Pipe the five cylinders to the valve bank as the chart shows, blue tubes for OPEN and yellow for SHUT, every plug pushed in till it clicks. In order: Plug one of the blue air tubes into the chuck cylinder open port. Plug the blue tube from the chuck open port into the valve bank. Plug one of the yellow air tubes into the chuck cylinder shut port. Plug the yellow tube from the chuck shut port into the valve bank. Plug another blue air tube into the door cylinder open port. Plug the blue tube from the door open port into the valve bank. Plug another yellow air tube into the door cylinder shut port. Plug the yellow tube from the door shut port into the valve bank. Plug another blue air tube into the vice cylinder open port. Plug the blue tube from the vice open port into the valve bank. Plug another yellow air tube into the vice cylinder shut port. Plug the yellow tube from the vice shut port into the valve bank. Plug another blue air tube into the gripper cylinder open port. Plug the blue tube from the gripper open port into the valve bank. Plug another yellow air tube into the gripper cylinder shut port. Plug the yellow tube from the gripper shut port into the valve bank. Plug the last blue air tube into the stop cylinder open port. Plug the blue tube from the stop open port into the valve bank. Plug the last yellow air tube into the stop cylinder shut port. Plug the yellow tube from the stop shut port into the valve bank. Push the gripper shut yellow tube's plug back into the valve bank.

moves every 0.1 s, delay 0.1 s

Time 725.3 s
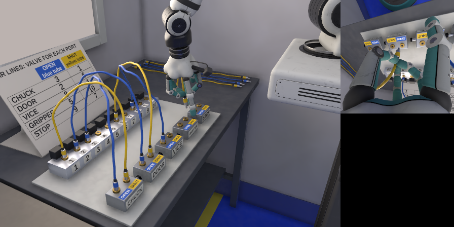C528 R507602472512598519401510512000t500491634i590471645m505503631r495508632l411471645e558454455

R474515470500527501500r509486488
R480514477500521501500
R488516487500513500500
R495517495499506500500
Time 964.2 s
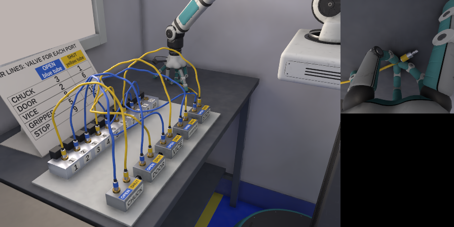C528 R503643599500600500572500569003t500491633i610464632m506508633r493509633l391465632e558515542

R502490499i494502505l506502505
R501480499t500509493i494502505m496494494r506493494l506502505
R501471499t500506496i494502504m497496496r504495496l506502504
R500466497500496501500t500505497i494502504m498496497r504496497l507502504
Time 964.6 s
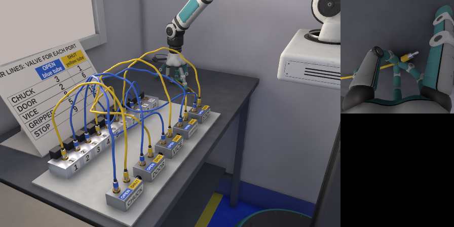C528 R503639598500600500572500569003t500492633i603467637m505508633r493508633l397467638e559511542

R499465492500490500500t500505496i493502504
R497469485500482500500i493502504r504496496l506502503
R494476477500472500500t500506495m497496496r504495495l506502503
R493482470500463500500t500507495i495502502m497495496r504494495l506502503
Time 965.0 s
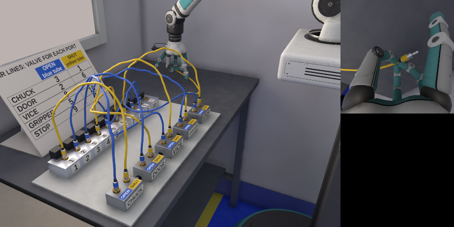C528 R502624595499600500561500579004t500491633i595469642m506508633r493509634l405469642e560499538

R492486466500458500500t500508494m496494495r505494494
R491488465500456500500t500509493i497501501m496493494r506493493
R491488465500455499500m495493494r506492493
R492489464500455499500t500510492i499500501m495492493r507492492
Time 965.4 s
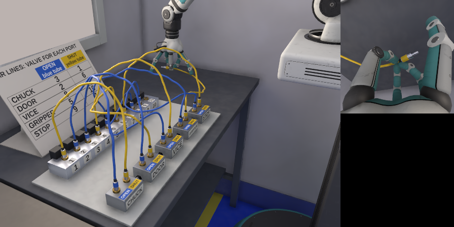C528 R499618581499600500503500600003t500492633i590471644m505508633r493508633l410471645e559489531

R491490464500456499500
R491496462501458497500
R490505460504462495500
R489516457507467492500
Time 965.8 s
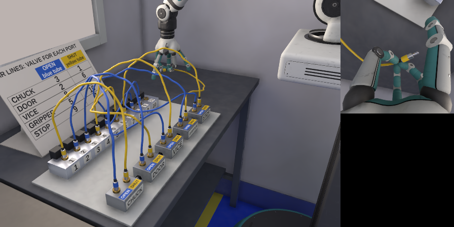C528 R494615565502600502440500580003t500492633i590471645m505508633r493508633l410471645e557483522

R488526455512472490500
R491524464511480492500
R497511482506491497500
R501501497t500507494i499500500m496494495r505494494l501500500
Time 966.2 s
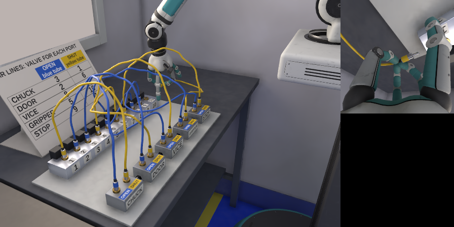C528 R490624547511598519412501547003t500492633i589471645m505508633r493508633l410471645e548488509

Rt500505496m498496497r504496496
hold
hold
R500510500499494498500
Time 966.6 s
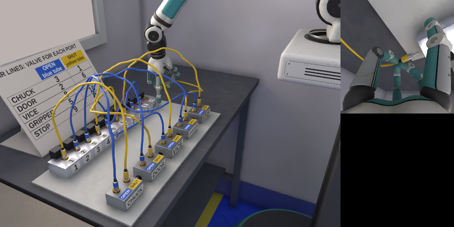C528 R490624546510597520411500546003t500492633i588471645m505508633r493509634l412471645e547488508

R499520501499490497500t500504496i501500500l499500500
R500519501499493498500t500504497i502500499r503496497l498499499
R500510500i504499498m498497498l497499499
R499504496i504499498l496499498
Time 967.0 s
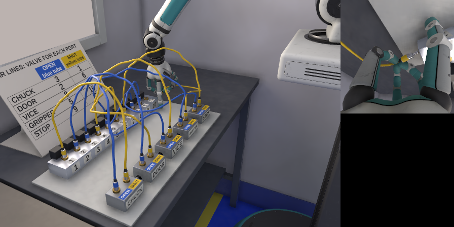C528 R489631546512597520407503537004t500491633i589471645m505508633r493509634l411471645e545493509

R498500492t500504497i505498498m499497498r503497497l495499498
R498496494500500501500i504499498l496499498
R498494496499501502500t500505496i502499499m499496497r504496496l498499499
R498492496497502502500i498501501m498495497l501500501
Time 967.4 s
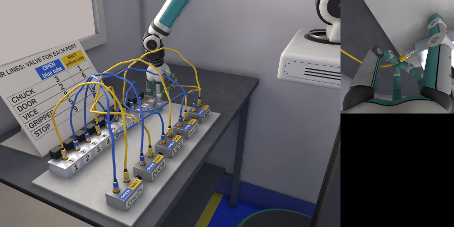C528 R488632545511597520407503537004t500491633i595469643m505509633r493508634l406470643e544494509

R498491496496502502500t500506496i496501502m498495496r505495496l503501502
R497489495496502503500l504501502
R496488493495502504500t500507495i497501502m497495496r505495496l502501501
R495488492495503503500i497501501l502500501
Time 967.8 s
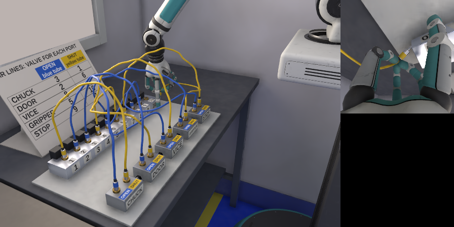C528 R487628544508598515408502539004t500491634i592470644m505508633r493508633l407470644e546491509

R495489492494503503500r505495496l502501501
R495491491494503504500
R496493490494503503500
R495495489494502503500l501500500
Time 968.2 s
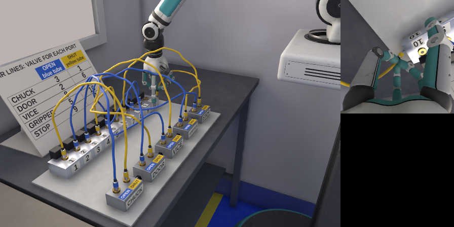C528 R484624539504600507410500543002t500491634i589471645m505505632r493508633l410471645e547488509

R495497489495502503500
R498498493497502502500
R500499498
hold
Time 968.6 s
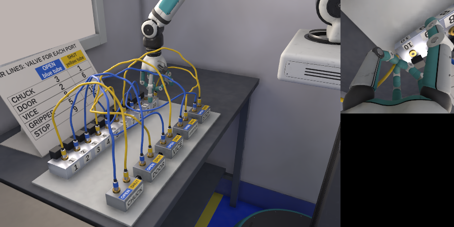C528 R482623535501600500411500546001t500492633i589471645m505505631r493508633l411471645e548487509

R501499500
hold
hold
hold
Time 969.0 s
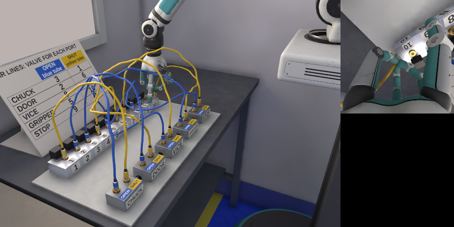C528 R482623535500600500411500546001t500492633i589471645m505505631r493508634l411471645e548487509

hold
R501498501t500510491i503499499m495495495r508492492l497499499
R504491505t500515486m492492491r511488488
R507484511t500516484i501500500m492491490r511487486l499500499
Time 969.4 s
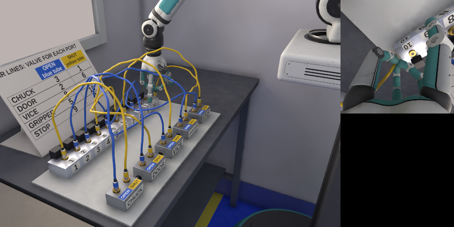C528 R482623535500600500411500546001t500492633i590471645m505504631r493508633l410471645e548487509

R512481520499502500500t500516484m492491490l501501500
R517481528499505500500i498501501l502501501
R519477535500511500500
R520475537500519500500
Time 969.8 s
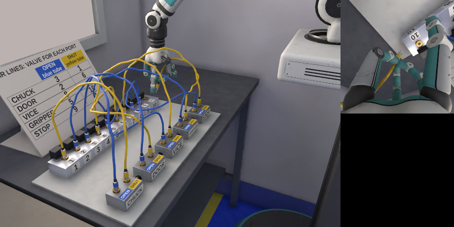C528 R486615543500600499413500549000t500493633i591471645m504504630r493508633l409471644e553482512

R516476531500528500500
R510479522500535500500t500516485i499500500l501500500
R504486511500540499500
R499493504500543499500r511486487
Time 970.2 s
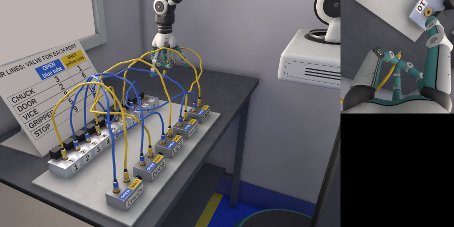C528 R492606556499600499440501580000t500493633i590471645m504503631r493508633l410471645e559477517

R497498500500544499500
R496499498501544500500
R496498498501545500500
R496498499500545500500
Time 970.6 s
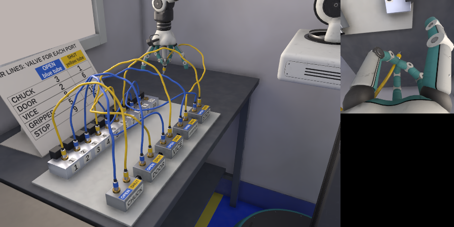C528 R491604557500600499503501600000t500493633i589471645m504503631r493508633l411471645e559477517

R496498499500545500500
R495498498500545500500
R495499497500544500500
R495499495499542500500
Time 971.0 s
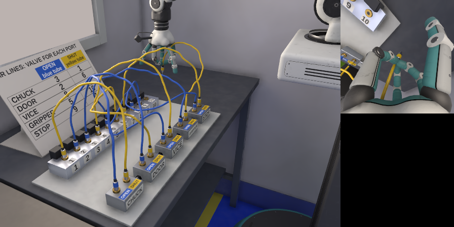C528 R488604557500600500566500575000t500493633i589471645m504503631r494508633l411471645e558478516

R491500487496536500500
R486501477493529501500
R482503467491521501500
R480505461489514502500
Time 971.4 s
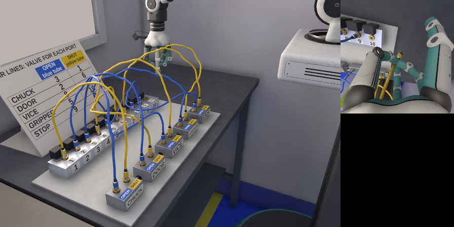C528 R484604550499600494596503528000t500493633i589471645m504503631r494509633l411471645e556480515

R482509464490509503500
R487512473492505503500
R494515485495502502500
R499517495498501501500
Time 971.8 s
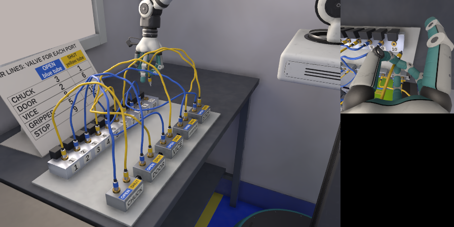C528 R475608535494598481599508512000t500493633i589471645m504503631r494509633l411471645e552483512

R500510499
R501503500
hold
hold
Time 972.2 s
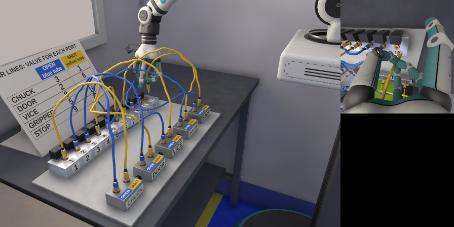C528 R474613533494598479599509511000t500493633i589471645m504503631r494509633l411471645e550487513

hold
R502499501
hold
R502499501
R502499501
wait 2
R499502497497500503500
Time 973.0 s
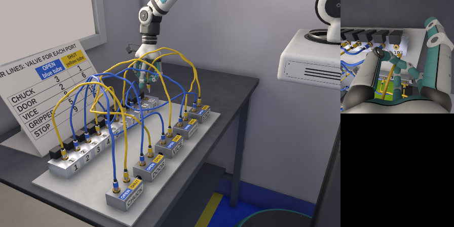C528 R475613534493598479599509511000t500493633i589471645m504503631r494509633l411471645e550486513

R497504494494499505500
R497505494494499505500
R497505496495499504500
R499505497
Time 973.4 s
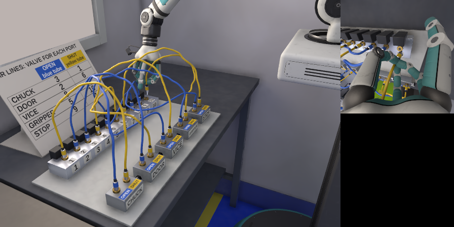C528 R473615531489595473598515511000t500493633i589471645m504503631r494509633l411471645e550488514

R501504499499500501500
R501504500
R502505500
R502504500
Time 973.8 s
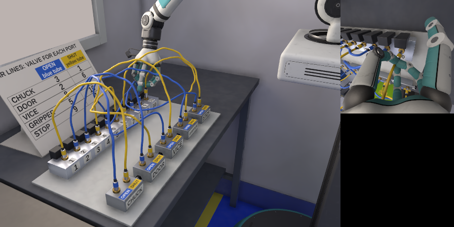C528 R472618531487595470598517512000t500493633i589471645m504503631r494509633l411471645e549490515

R502504500
R501504500
hold
hold
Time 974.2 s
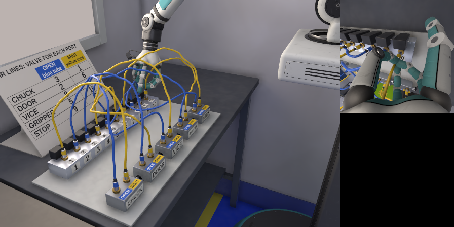C528 R473619531487594470598517512000t500493633i589471645m504503631r494509633l411471645e548491516

hold
R502504500
R502507500
R502508500
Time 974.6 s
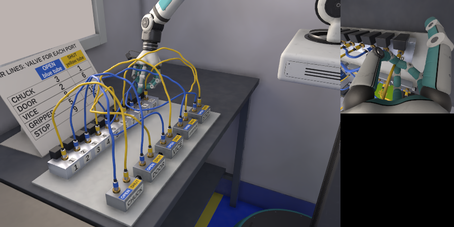C528 R472620531487594470598517512000t500493633i589471645m504503631r494509633l411471645e548491516

R503510499
R503512499
R503513499
hold
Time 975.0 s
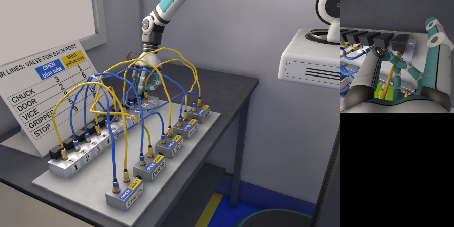C528 R473622530487594470598518512000t500493633i589471645m504503630r494508633l411471645e548493516

hold
R503504500
R502500500
R502498500
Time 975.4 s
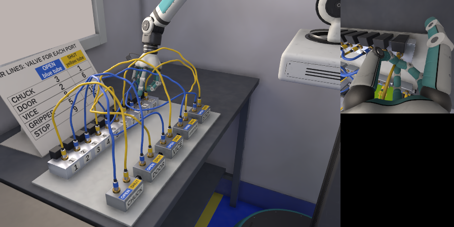C528 R472622531486594470598518512000t500493632i589471645m504503630r494508632l411471645e548493516

R502496500
R502496500
hold
hold
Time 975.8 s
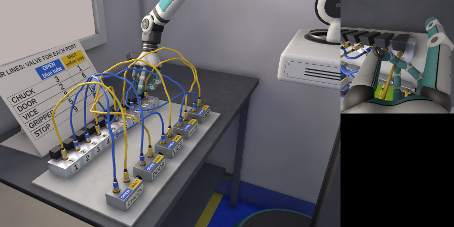C528 R472621530487594470598517512000t500493633i589471645m504503631r494508633l411471645e548492516

hold
Rr510486487
R501498500t500507491i506498497m498499495r505493492l494498497
Rt500489498i516495491m506511500r494507499l484495491
Rt500480501i519494488m515522505r488517501l481494488
R501497501t500475502i515495489m512519504r488517501l485495489
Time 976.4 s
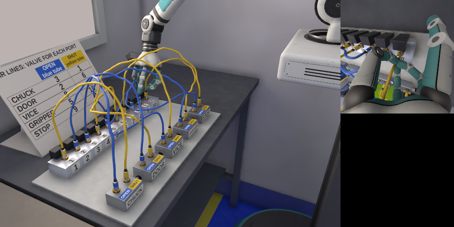C528 R472621530487595470598517512002t500491631i595469642m505505629r493509632l405469642e548492516

Rt500483502i510497491m510515503r491513502l490497491
Ri506498495l494498495
Rt500498500
hold
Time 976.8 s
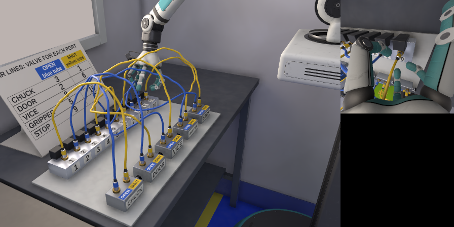C528 R472620531487595470598517512048t500467634i612464630m518525634r481526634l389464630e548492516

hold
R502498500
R502497500
R501495501
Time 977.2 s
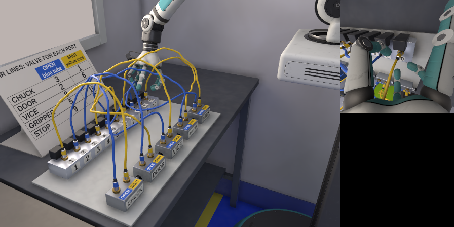C528 R472620530487594470598517512051t500467634i613463629m519527634r480527634l387463629e548491516

R501490502501500500500
R502485505503499499500
R504480510506499497500
R504476515509499496500
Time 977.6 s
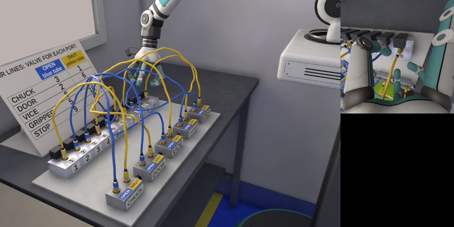C528 R473615532488596473598515513051t500467634i613463629m519527634r480527634l387463629e549489515

R505473521511498496500
R507472525513497495500
R509472528513496494500r500499500
R508475528512496495500
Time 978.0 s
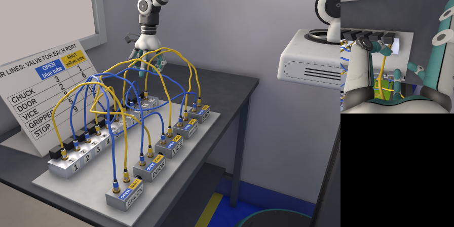C528 R475604542496599490598506518051t500467634i613463629m519527634r481527634l387463629e552483513

R505484518508498497500
R503494506
hold
hold
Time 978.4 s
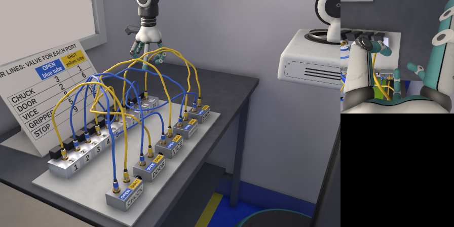C528 R477598549500600499598501521050t500467634i613463629m519527634r481526634l387463629e554480512

R499483504501499500500t500497504m502503504r498503504
R497467508501498500500t500494508m504505508r496506508
R497461510500498500500t500492510m506508511r496506509
R499464511499498500500t500491509m506508509r494509509
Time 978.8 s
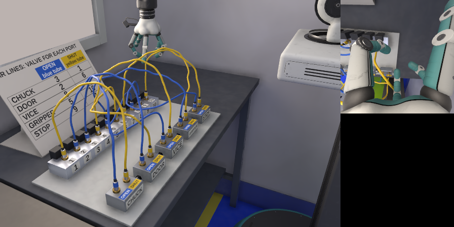C528 R475589551500600500597500523060t500462640i613463629m522531640r478531640l387463629e556477511

R504465515500497500500t500490505m506508505r493509506
R512466518500496500500t500490502m506508502r493510503
R519466522500495500500t500489500m507509500r493509501
R524468524500495500500t500488500m507510500r493509500
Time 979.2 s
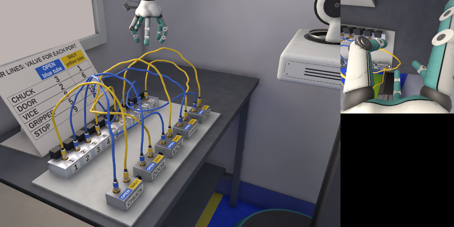C528 R478574558499600500596501528086t500450647i613463629m530541647r470541647l387463629e560473512

R528472524500495500500t500488500m507510500r493510500
R531475522500494499500t500488500m507510500r493510500
R534481520500494499500t500488500m507509500r493510500
R537487518500494500500t500489500m507509500r494509500
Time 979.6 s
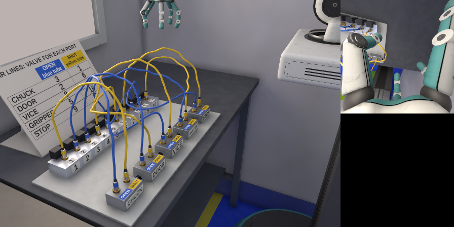C528 R490562568500600500593500536115t500434647i613463629m538553647r461553647l387463629e569466514

R538490517500494500500t500489500m507509499r494509499
R539490516500494500500t500490500m507509499r494509499
R540491516500494500500t500489500m507509500r493509500
R540492515500494499500t500488500m507509500r493509500
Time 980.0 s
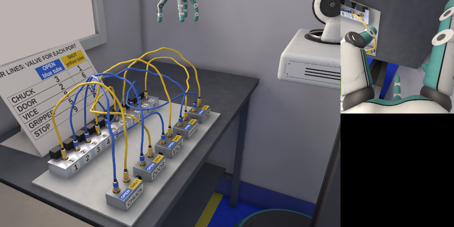C528 R507558576499600500589501545143t500420647i613463629m547564647r454564647l387463629e579459514

R539492515500494499500t500495501m505507500r495507500
R536492514500494499500t500496500
R523494508500496500500
R509498503
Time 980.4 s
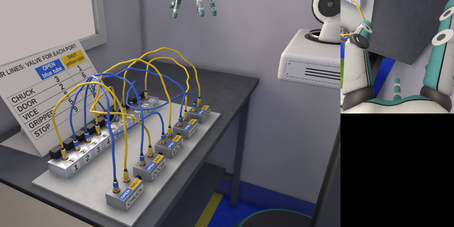C528 R523555582500600500585501553158t500411647i613463629m553573646r447573646l387463629e587455514

hold
hold
hold
hold
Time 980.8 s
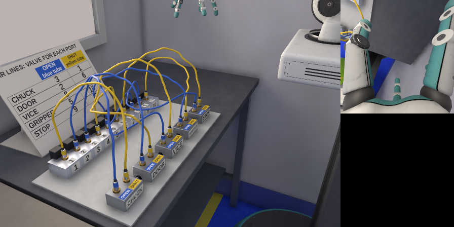C528 R523555583499600500585501553158t500410647i613463629m553573647r447573647l387463629e588455514

hold
R501499499
R501499498
hold
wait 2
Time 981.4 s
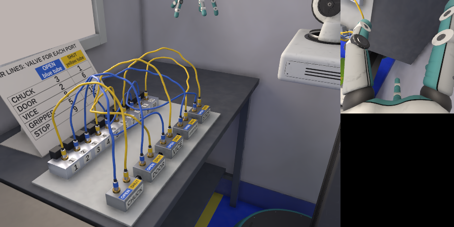C528 R523555582500600500585501553158t500410647i613463629m553573647r447573647l387463629e588454513

hold
hold
hold
hold
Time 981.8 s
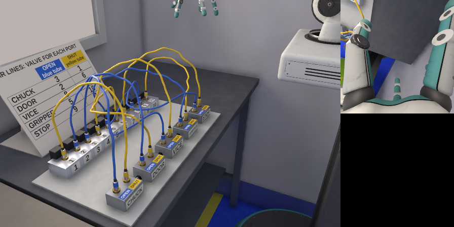C528 R523555582500600500585501553158t500410647i613463629m553573647r447573647l387463629e588454513

hold
hold
hold
hold
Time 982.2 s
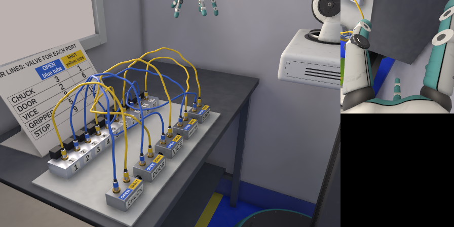C528 R523555582500600500585501553158t500410647i613463629m553573647r447573647l387463629e588454513

done
